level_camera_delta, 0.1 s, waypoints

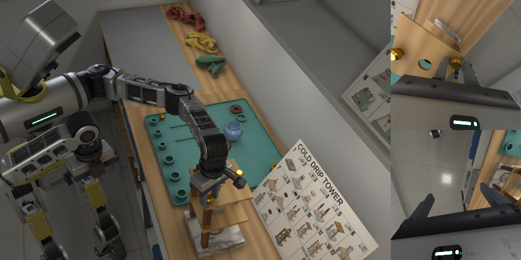R -230 844 658, 0 100 0, 77 0 63, 110. L 72 915 677, 0 100 0, -75 0 -66, 34. Base. Camera 1205, 3 69 72, 100 -4 0

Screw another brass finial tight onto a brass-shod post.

R500501500 L500504500500431500500 B500500500
